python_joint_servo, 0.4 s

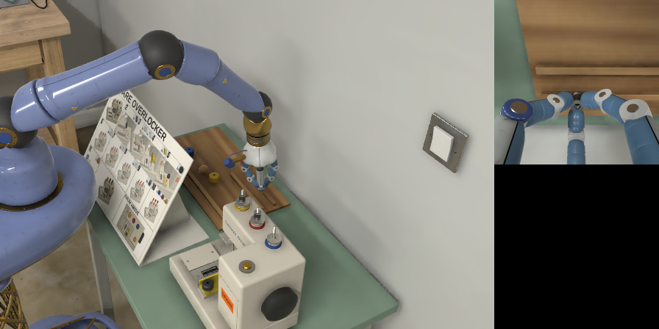R joints 36 60 23 80 -31 39 -48, 595 -210 57, 10 -3 -99, 68 73 5, 10, tips 0 -13 146, 12 7 146, -11 6 146. Torso joints 573. Base. Camera -288 -1024 1037, 57 56 -61, 72 -69 4
arm.servo_j([0.633, 1.053, 0.406, 1.398, -0.539, 0.689, -0.843])
arm.gripper.move(0.010)
arm.move_thumb(0.000, -0.013, 0.146)
arm.move_index(0.012, 0.007, 0.146)
arm.move_middle(-0.011, 0.006, 0.146)
torso.move(0.573)
base.move(0.000, 0.000, 0.000)

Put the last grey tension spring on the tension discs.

arm.servo_j([0.651, 1.034, 0.412, 1.415, -0.534, 0.694, -0.855])
arm.gripper.move(0.000)
arm.move_thumb(0.000, -0.009, 0.144)
arm.move_index(0.006, 0.004, 0.143)
arm.move_middle(-0.005, 0.003, 0.143)
